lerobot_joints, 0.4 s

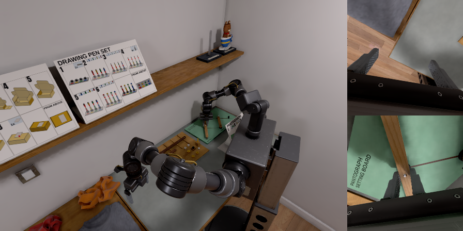R joints 99 61 -124 93 -64 3 4, 478 -503 59, 0 0 -100, -89 -47 0, 22. L joints -22 138 21 108 -65 38 135, 447 448 360, 0 0 -100, 0 -100 0, 110. Torso joints 724. Base. Camera 7 826 1201, 42 -69 -59, -87 -49 -4
{"right_j1.pos": 99.1, "right_j2.pos": 60.5, "right_j3.pos": -124.1, "right_j4.pos": 92.9, "right_j5.pos": -63.6, "right_j6.pos": 2.9, "right_j7.pos": 4.1, "right_grip.pos": 20, "left_j1.pos": -21.7, "left_j2.pos": 138.3, "left_j3.pos": 20.8, "left_j4.pos": 108.1, "left_j5.pos": -64.7, "left_j6.pos": 38.4, "left_j7.pos": 135.4, "left_grip.pos": 100, "t1.pos": 724.2, "forward.pos": 0.0, "left.pos": 0.0, "turn_left.pos": 0.0}

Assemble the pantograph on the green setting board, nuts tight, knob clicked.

{"right_j1.pos": 98.1, "right_j2.pos": 60.3, "right_j3.pos": -124.0, "right_j4.pos": 92.4, "right_j5.pos": -62.8, "right_j6.pos": 2.7, "right_j7.pos": 3.9, "right_grip.pos": 0, "left_j1.pos": -21.6, "left_j2.pos": 138.3, "left_j3.pos": 20.8, "left_j4.pos": 108.1, "left_j5.pos": -64.7, "left_j6.pos": 38.4, "left_j7.pos": 135.4, "left_grip.pos": 100, "t1.pos": 724.2, "forward.pos": -0.1, "left.pos": 0.0, "turn_left.pos": 0.0}
